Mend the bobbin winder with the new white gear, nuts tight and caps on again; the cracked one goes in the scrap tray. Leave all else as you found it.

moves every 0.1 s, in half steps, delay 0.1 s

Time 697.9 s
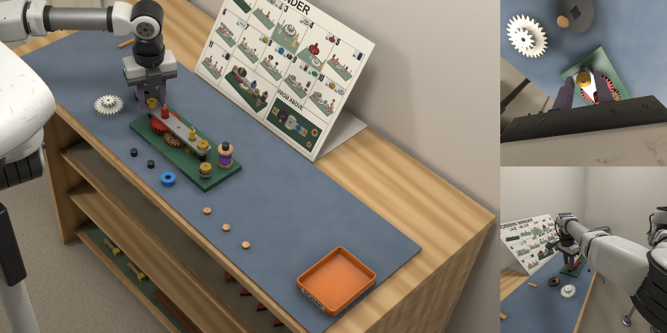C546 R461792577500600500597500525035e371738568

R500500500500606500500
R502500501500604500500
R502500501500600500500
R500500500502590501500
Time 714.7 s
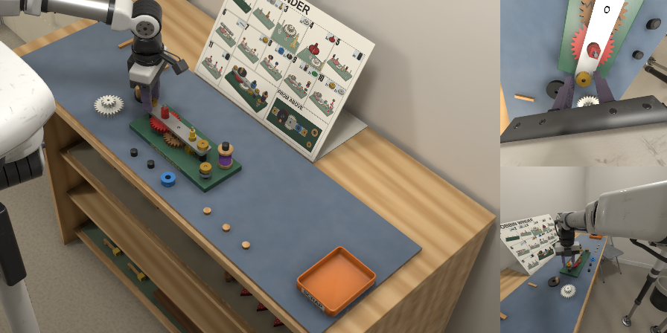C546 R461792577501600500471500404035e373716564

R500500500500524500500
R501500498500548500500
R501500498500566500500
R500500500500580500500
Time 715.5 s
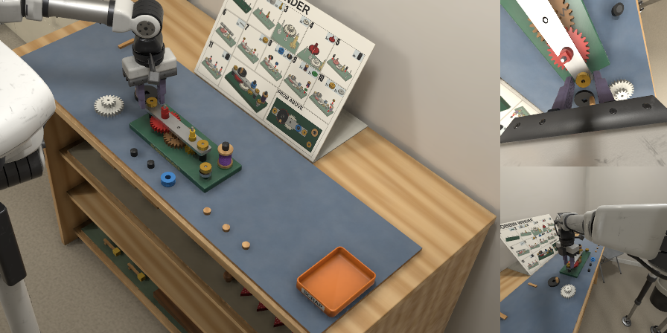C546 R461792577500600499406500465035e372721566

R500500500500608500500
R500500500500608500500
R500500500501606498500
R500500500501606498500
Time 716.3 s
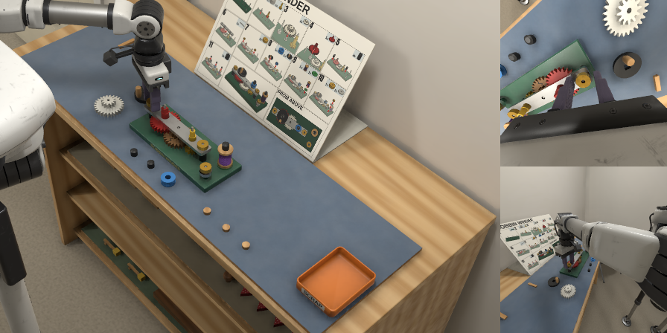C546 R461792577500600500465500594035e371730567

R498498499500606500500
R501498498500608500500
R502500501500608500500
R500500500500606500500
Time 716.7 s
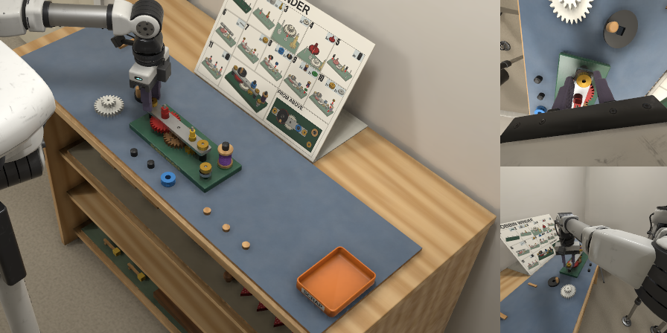C546 R461792577500600500542500591035e371734568

R499500502500606500500
R500500500500606500500
R502502501500606500500
R500502500500606500500e503518503
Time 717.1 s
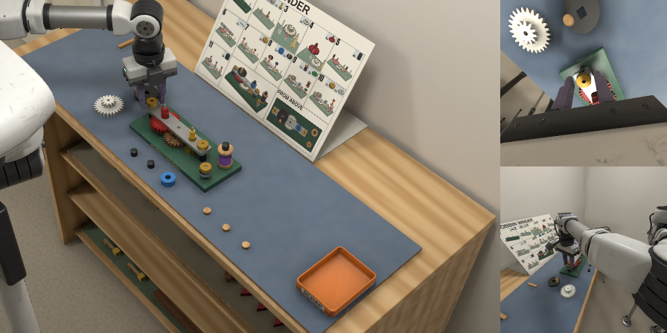C546 R461792577500600500594500535035e371736568

R499500502500608500500
R500500500500606500500
R502500501502604501500
R502500501502600501500
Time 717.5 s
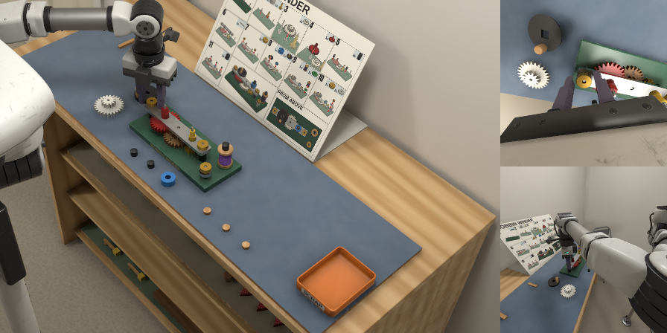C546 R461792577500600500591500459035e371739569

R500500500500590500500
R500500500498580499500
R500500500500566500500
R500500500500552500500
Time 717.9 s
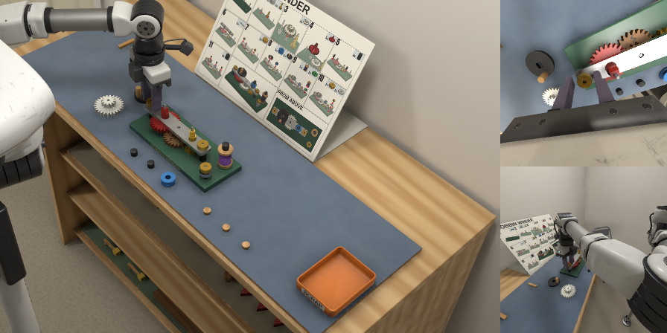C546 R461792577500600500548500412035e371741569

R500500500500530500500
R500500500
hold
R500500500500500500465
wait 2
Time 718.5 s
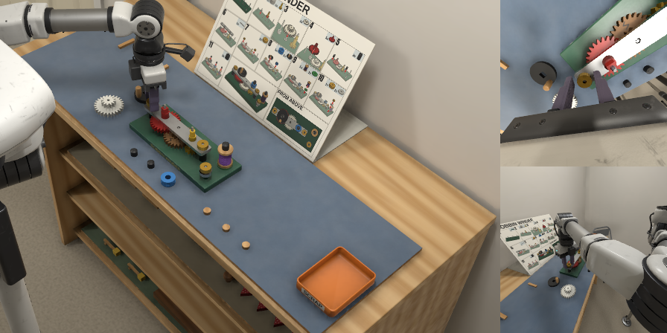C546 R461792577500600500531500405035e371741569

hold
hold
hold
hold
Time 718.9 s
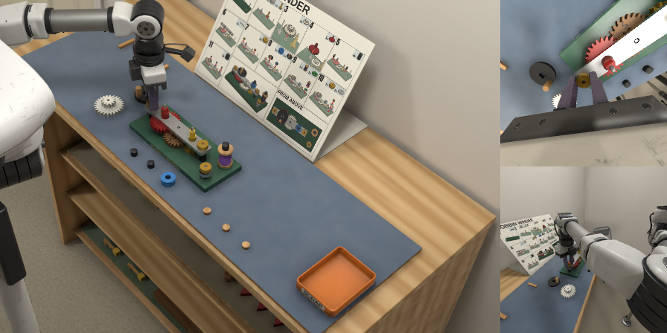C546 R461792577500600499531499405023e371741569

hold
R499500502502486501500
R499500502502470501500e500502500
R499498502500458500500
R500498503500452500500
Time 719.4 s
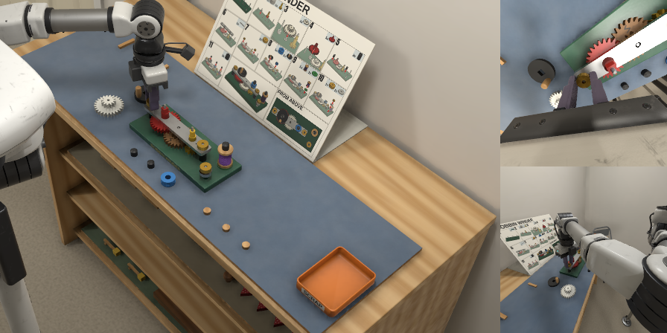C546 R461792577500600500540500409023e371741569

R499498502502442501500
R499498502502432501500
R499498502500424500500
R499498502500416500500
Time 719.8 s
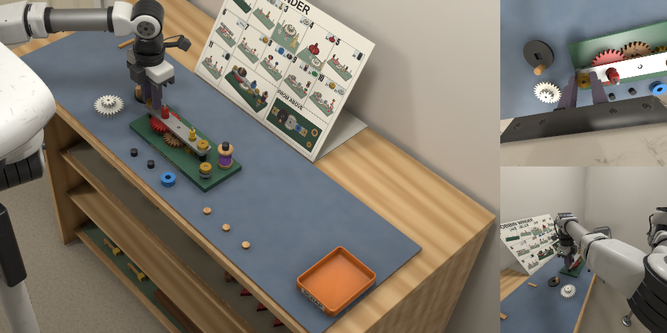C546 R461792577500600500574500433023e371740569

R500498500502410501500e502494501
R500498500500408500500
R500496500500408500500
R500496500500408500500
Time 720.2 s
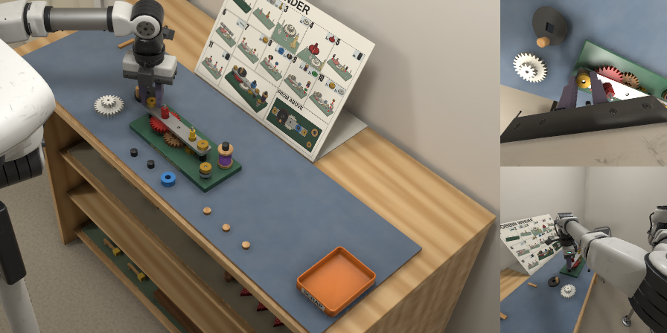C546 R461792577500600500600500491023e371739569

R500496500500408500500
R500496500500410500500
R500496500500416500500
R500494500500422500500
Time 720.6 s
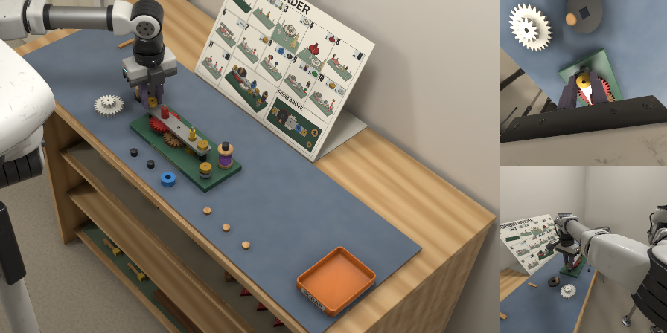C546 R461792577500600500584500555023e371736568

R500494500500432500500
R502494501500442500500
R500492500500452500500
R500492500500462500500
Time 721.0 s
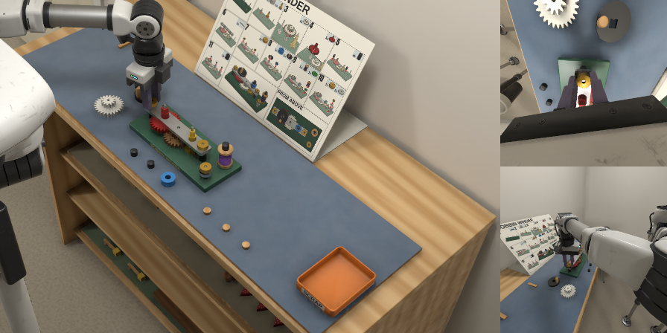C546 R461792577500600500546500589023e371734568

R500492500500478500500
R500492500500492500500
hold
hold
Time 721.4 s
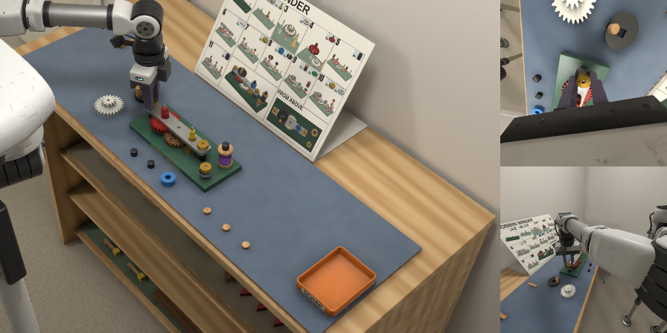C546 R461792577500600500529500596023e371733568

R500492500500488500500
R500490500500472500500
R502492501500460500500
R502492501500454500500
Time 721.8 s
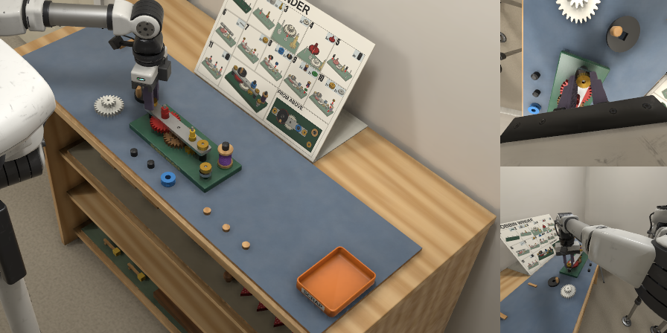C546 R461792577500600500520500598023e371733568

R502492501500444500500
R502492501500434500500
R502492501500426500500
R502492501500418500500
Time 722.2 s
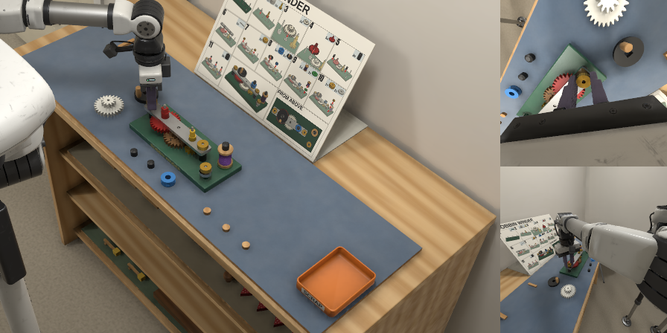C546 R461792577500600500480500598023e371731568

R502492501501412498500e500488497
R502492501501410498500
R502492501501408498500
R502492501500406500500
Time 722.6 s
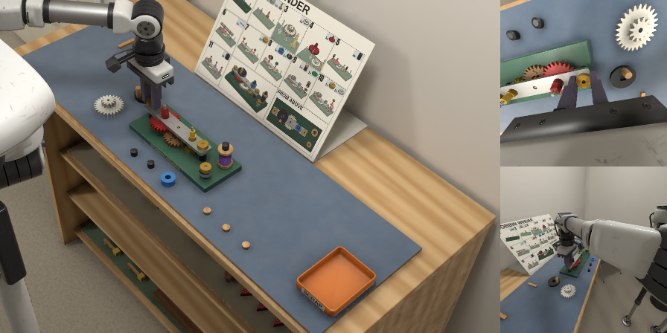C546 R461792577500600500426500568023e371728567

R502492501500406500500
R500492503503408500500
R499492502503408500500
R499492502500408500500
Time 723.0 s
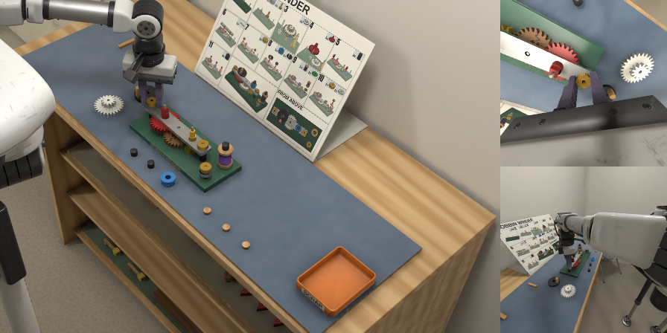C546 R461792577500600499400500506023e372724566

R499492502500408500500
R499492502502410501500
R499492502502418501500e504480495
R499492502500426500500
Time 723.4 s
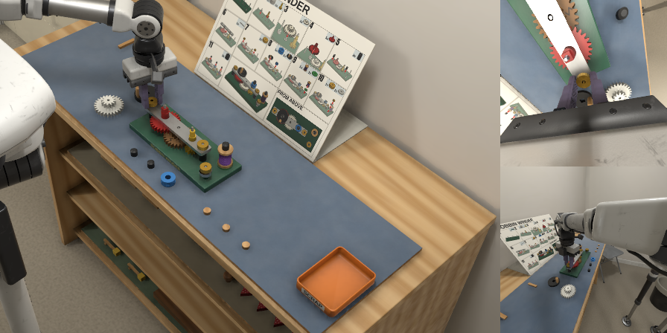C546 R461792577500600500418500443023e372719565

R499492502500434500500
R499492502502442501500
R499492502502452501500
R499492502500462500500
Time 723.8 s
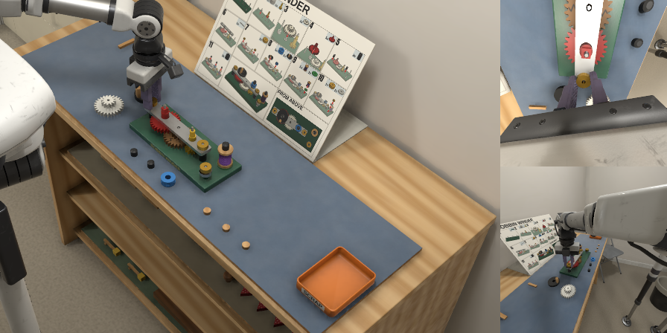C546 R461792577500600500454500411023e373716565

R499492502500476500500
hold
hold
R500494500
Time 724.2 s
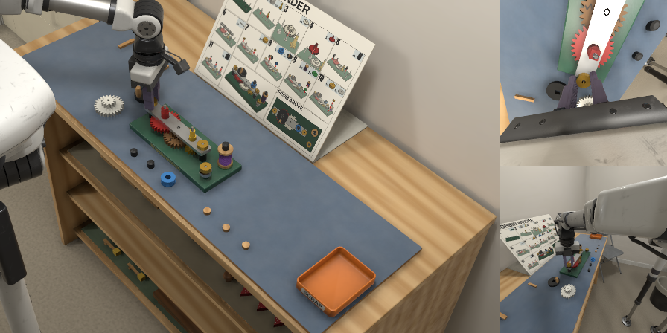C546 R461792577500600500472500404023e373714564

R500498500500502500514
R500498500500502500512
hold
hold
R500502500500504500500
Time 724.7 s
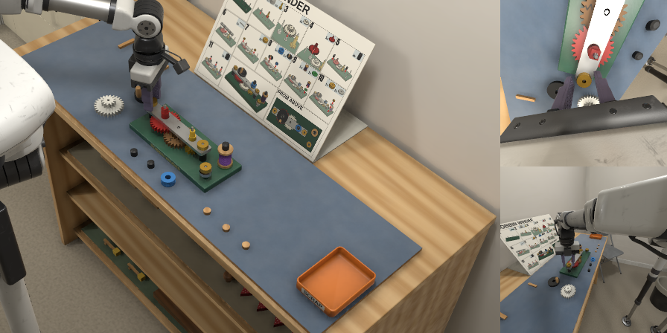C546 R461791577500600500471500404035e373714564

R500502500500524500500
R498500499500546500500
R498500499500566500500
R498500499500580500500
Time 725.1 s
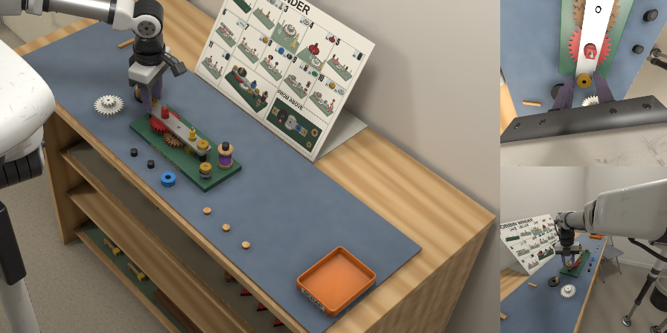C546 R461791577500600500455500411035e373716564

R499500502500592500500e495528506
R499500502502600501500
R500500500500604500500
R501500498500606500500
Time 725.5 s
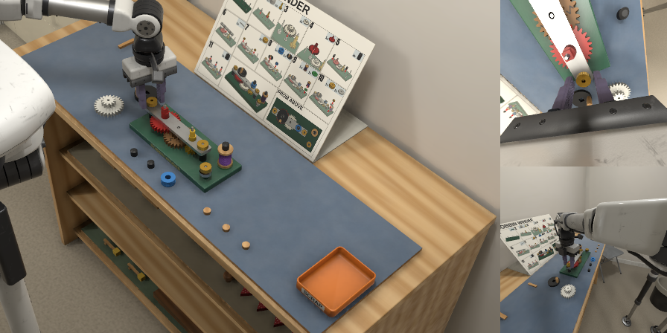C546 R461792577500600500410500456035e372721566

R500500500500606500500
R498500499500608500500
R500500500500608500500e496528505
R500502500500606500500
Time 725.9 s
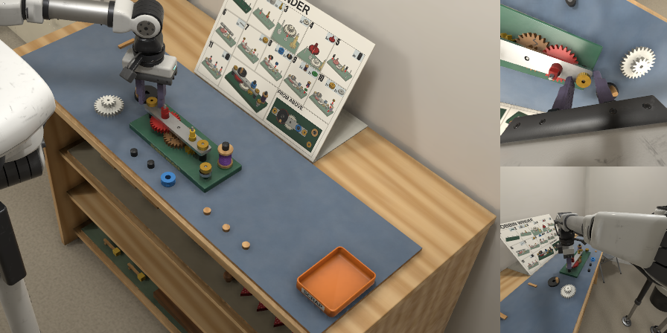C546 R461792577500600500406500533035e371725567

R500500500500606500500
R500500500500606500500
R499500502500606500500
R500500503500606500500
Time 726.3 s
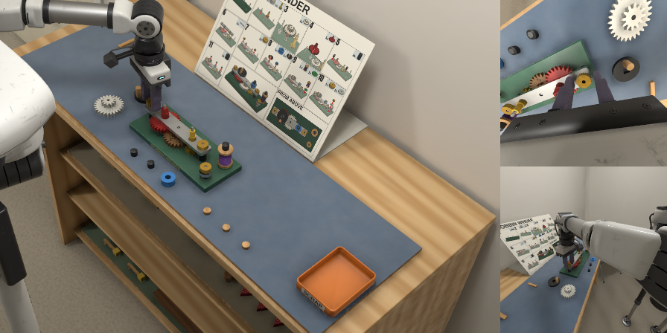C546 R461792577500600500456500590035e371730567

R502500501500606500500
R501500498500608500500
R501500498500608500500
R500502500500606500500
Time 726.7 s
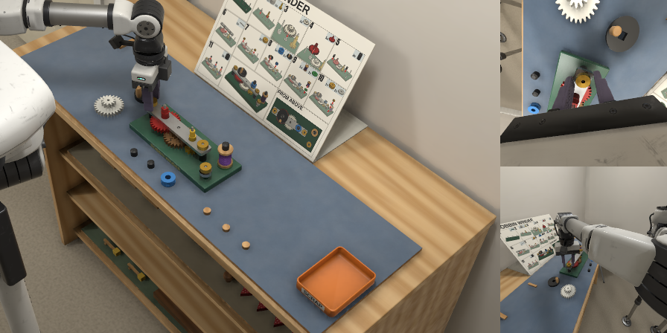C546 R461792577500600500533500594035e371733568

R500500500500606500500
R500500500500606500500
R500500500500606500500e499518502
R500500500500606500500
